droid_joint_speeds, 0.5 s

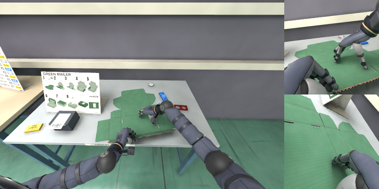R joints 46 2 -51 64 53 -59 -28, 579 90 14, 2 3 -100, 39 92 4, 96, tips 14 -13 123, 21 106 124, 4 110 125, -13 107 122, -28 104 102. L joints -5 43 -44 131 151 58 -77, 421 132 55, 46 -41 -79, -87 -39 -30, 4, tips 14 -32 125, 19 -50 125, 4 -53 125, -13 -54 122, -27 -52 110. Torso joints 693. Base. Head 13 41. Camera 128 18 634, 74 18 -65, 23 -97 0

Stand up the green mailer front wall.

[0.00, 0.01, 0.00, 0.02, 0.00, 0.00, 0.01, 0.04, 0.001, 0.003, 0.000, 0.000, 0.000, 0.000, 0.001, -0.005, 0.000, 0.000, 0.000, 0.000, 0.000, 0.000, 0.000, 0.60, 0.31, -0.48, 0.03, 0.39, 0.19, 0.36, 0.98, 0.003, 0.005, -0.001, 0.001, -0.015, 0.002, 0.000, -0.010, 0.002, 0.000, -0.012, 0.000, 0.002, -0.018, -0.002, 0.000, 0.000, 0.000, 0.000, 0.00, 0.00]
